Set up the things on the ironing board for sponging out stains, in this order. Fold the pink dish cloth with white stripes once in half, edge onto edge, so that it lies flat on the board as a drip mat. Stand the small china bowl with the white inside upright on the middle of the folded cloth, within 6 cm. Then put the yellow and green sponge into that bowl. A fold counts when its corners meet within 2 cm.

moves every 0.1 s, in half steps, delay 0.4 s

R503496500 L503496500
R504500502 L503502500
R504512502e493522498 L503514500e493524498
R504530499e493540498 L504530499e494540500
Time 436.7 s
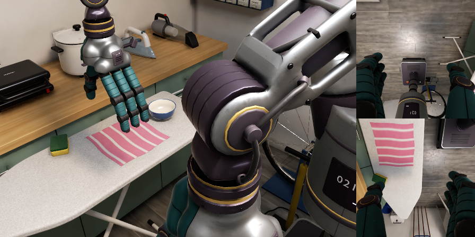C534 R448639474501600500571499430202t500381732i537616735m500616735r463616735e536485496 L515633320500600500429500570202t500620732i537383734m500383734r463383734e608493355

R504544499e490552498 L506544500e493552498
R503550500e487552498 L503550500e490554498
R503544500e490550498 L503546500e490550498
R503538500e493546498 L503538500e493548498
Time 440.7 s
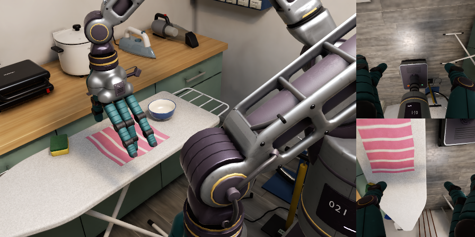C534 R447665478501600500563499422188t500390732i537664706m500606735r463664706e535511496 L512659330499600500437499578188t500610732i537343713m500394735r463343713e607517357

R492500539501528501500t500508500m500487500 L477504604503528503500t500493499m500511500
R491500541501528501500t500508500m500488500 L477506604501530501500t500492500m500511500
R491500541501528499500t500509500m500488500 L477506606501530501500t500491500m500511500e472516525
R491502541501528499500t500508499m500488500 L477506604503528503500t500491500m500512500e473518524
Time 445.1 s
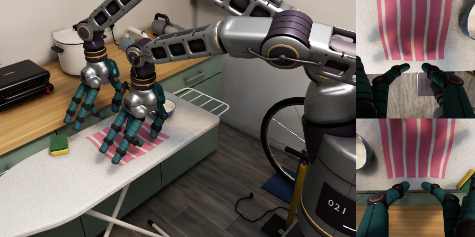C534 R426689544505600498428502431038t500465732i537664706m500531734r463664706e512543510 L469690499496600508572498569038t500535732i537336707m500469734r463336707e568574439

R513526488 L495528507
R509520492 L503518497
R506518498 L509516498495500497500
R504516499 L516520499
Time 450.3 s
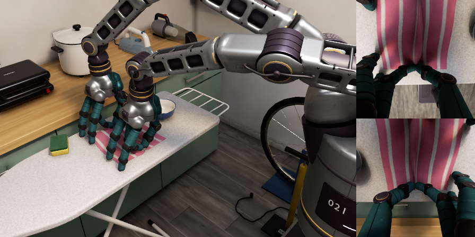C534 R430702541507600497428502431000t500483730i537624732m500509732r463625731e509548510 L464701502492599510572499570000t500513729i537376732m500491731r463375732e567586442

hold
hold
hold
hold
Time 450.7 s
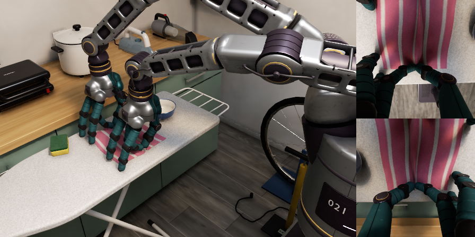C534 R430702540506600497428502431000t500483730i537624732m500509732r463625731e509548510 L464701501493599510572498569000t500513729i537376732m500491731r463375732e567586442

hold
hold
hold
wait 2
R504488502 L506490498
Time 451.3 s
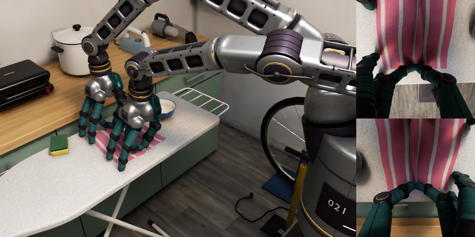C534 R430702540506600497428502431000t500483730i537624732m500509732r463625731e509548510 L464701501493599510572498569000t500513729i537376732m500491731r463376732e567586442

R503480503500500503500 L504482499500500500500
R504476504 L504476499499500501500
R505476503499500501500 L506474500
R505476503499500501500 L504476499499498501500t500482492i500501500m500528486r500501500
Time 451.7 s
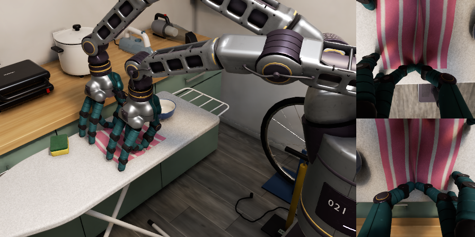C534 R430702541506600497428502431000t500483730i537624732m500509732r463625731e509548510 L464701501493599510572498569000t500513729i537376732m500491731r463376732e567586442

R503478503499500501500 L504480499499498501500t500480490m500531483
R503484503 L506486498499500501500t500501503i500460474m500498504r500460474
Li500459474
Lt500499502m500500502
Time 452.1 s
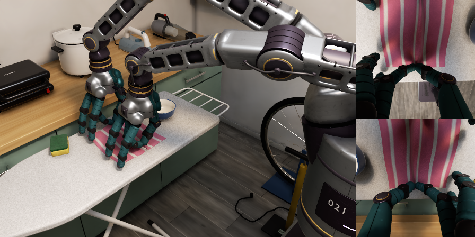C534 R430698541505600496428501431000t500483730i537624732m500509732r463625732e511545511 L464697501492599509572499570000t500513729i537376732m500491731r463376732e567584442

Lt500495498i500492494m500508497r500492494
Lt500485493i500506505m500524489r500506505
Li500510508m500522490r500510508
Lt500492497i500510508m500512495r500510508
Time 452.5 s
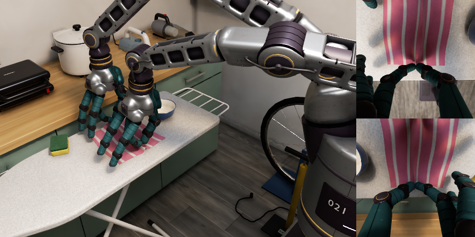C534 R430696542505600496428500431000t500483730i537624732m500509732r463625732e512543511 L464695501491599508572501570000t500515732i537341710m500489735r463341710e568582442

Lt500497498i500509507m500506497r500509507
Lt500501499i500503503m500501498r500503503
Lt500511500i500494495m500490500r500494495
Lt500518500i500488490m500481501r500487490
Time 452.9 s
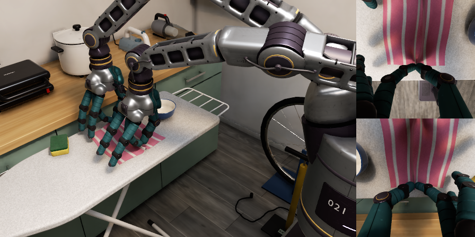C534 R430696542505600496428500431000t500483730i537624732m500509732r463625732e512543511 L464695501492599508572500570000t500513731i537344714m500491734r463345714e568582442

Lt500517500i500489490m500481501r500488490
Li500488489
Lt500504500i500494494m500496500
Li500494494r500496497
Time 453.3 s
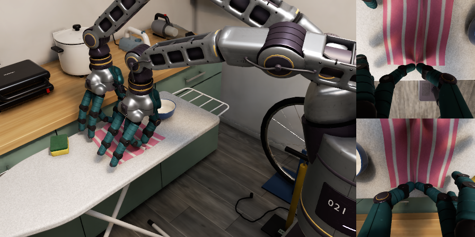C534 R430696542505600496428500431000t500483730i537624732m500509732r463625732e512543511 L464695501492599508572500570005t500519731i537346716m500486734r463346715e568582442

Li500494494
L508504503501500499500i500494494r500498498
L509516508503500495500t500499500i500494494m500501500
L509522508
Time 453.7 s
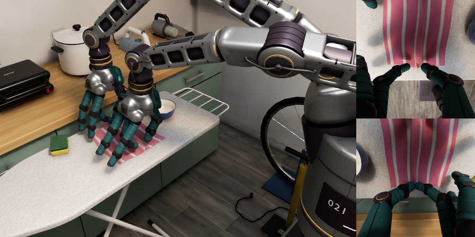C534 R430696542505600496428500431000t500483730i537624732m500509732r463625732e512543511 L464695501491599508572500570034t500533731i537342712m500470735r463339710e568582442

L507524505500500497500i500493494
L507520502i500493494
L508518500
L508512500
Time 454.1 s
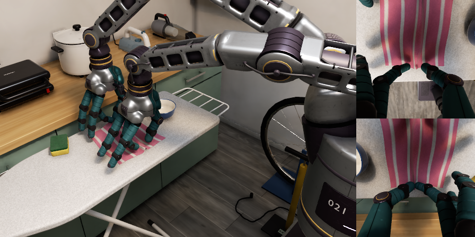C534 R430696542505600496428500431000t500483730i537624732m500509732r463625732e512543511 L464697502493599509572498570034t500533731i537343713m500470735r463336707e567586443

Lt500501500m500498501
L511510501501502499500t500498500i500501501m500503500r500502502
Lt500494499i500506505m500509498r500508507
Lt500490497i500511509m500514496r500510508
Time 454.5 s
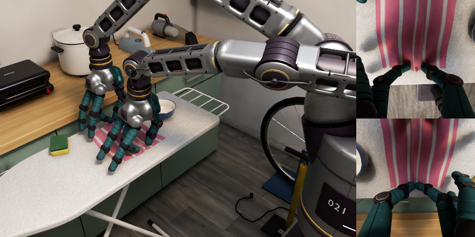C534 R430696542505600496428500431000t500483730i537624732m500509732r463625732e512543511 L464701502494599509571498570031t500532731i537336707m500473733r463336707e567592445

Li500511509r500510508
Lt500496499i500510508m500504499r500510508
Lt500502502i500510507m500492504r500510507
Lt500504503i500505503m500489505r500505504
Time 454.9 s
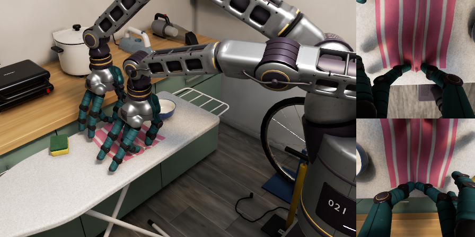C534 R430696542505600496428500431000t500483730i537624732m500509732r463625732e512544511 L464701503495599509572497569028t500531731i537338709m500474733r463339709e567593445

Li500497497m500492503r500495496
R503496500 Lt500502501i500492494r500492494
Li500491493m500495502r500490491
Lt500501501i500492494r500489491
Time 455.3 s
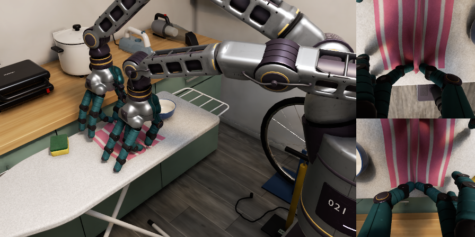C534 R430696542505600496428500431000t500483730i537624732m500509732r463625732e512544511 L465701503496599510572496569015t500526730i537354721m500482732r463354721e567594445

Li500494495r500489491
hold
Li500497498r500494494
Lr500495496
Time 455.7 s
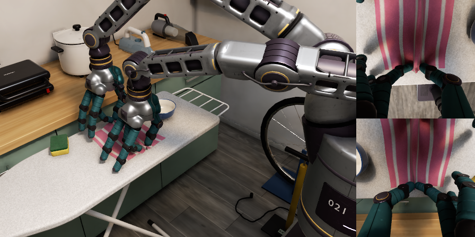C534 R430696542505600496428500431000t500483730i537624732m500509732r463625732e512544511 L464701503496599510572496569018t500527731i537347716m500480732r463350719e567593445

Li500499499
hold
hold
hold
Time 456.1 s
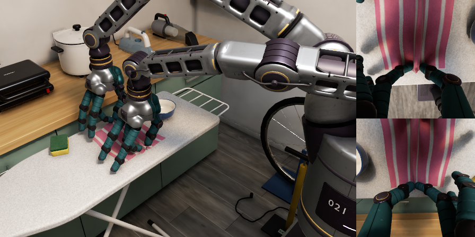C534 R430696542505600496428500431000t500483730i537624732m500509732r463625732e512544511 L464701503496599510572496569018t500527731i537340710m500480732r463343713e567593445

hold
hold
hold
hold
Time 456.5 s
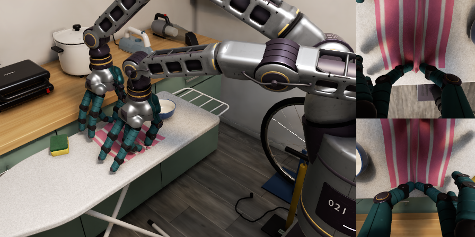C534 R430696542505600496428500431000t500483730i537624732m500509732r463625732e512544511 L464701503496599510572496569018t500527731i537340710m500480732r463340711e567593445

hold
hold
hold
hold
hold
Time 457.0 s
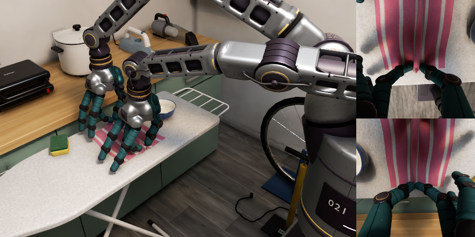C534 R430696542505600496428500431000t500483730i537624732m500509732r463625732e512544511 L464701503496599510572496569018t500527731i537340710m500480732r463340711e567593445

hold
hold
hold
hold
hold
